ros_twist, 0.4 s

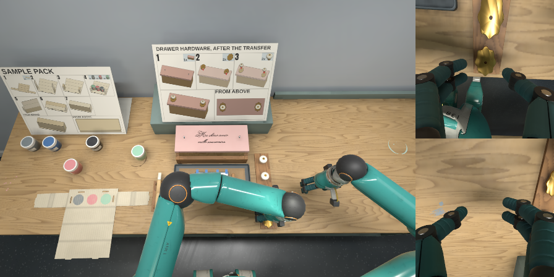R 444 -304 106, 0 0 -100, -1 100 0, 52, tips 0 -35 145, 12 34 146, -12 34 146. L 350 -142 72, 0 0 -100, 0 -100 0, 52, tips 0 35 145, 12 -34 147, -12 -34 146. Base. Camera 248 78 956, 42 0 -91, 0 -100 0

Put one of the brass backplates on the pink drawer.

right_twist: {linear: {x: 0.000, y: 0.000, z: 0.000}, angular: {x: 0.00, y: 0.00, z: 0.00}}
right_gripper: {position: 0.052}
right_thumb: {thumb_x: 0.000, thumb_y: 0.000, thumb_z: 0.000}
right_index: {index_x: 0.000, index_y: 0.000, index_z: 0.000}
right_middle: {middle_x: 0.000, middle_y: 0.000, middle_z: 0.000}
left_twist: {linear: {x: 0.000, y: 0.000, z: -0.043}, angular: {x: 0.00, y: 0.00, z: 0.05}}
left_gripper: {position: 0.052}
left_thumb: {thumb_x: 0.000, thumb_y: 0.000, thumb_z: 0.000}
left_index: {index_x: 0.000, index_y: 0.000, index_z: 0.000}
left_middle: {middle_x: 0.000, middle_y: 0.000, middle_z: 0.000}
cmd_vel: {linear: {x: 0.000, y: 0.000}, angular: {z: 0.000}}
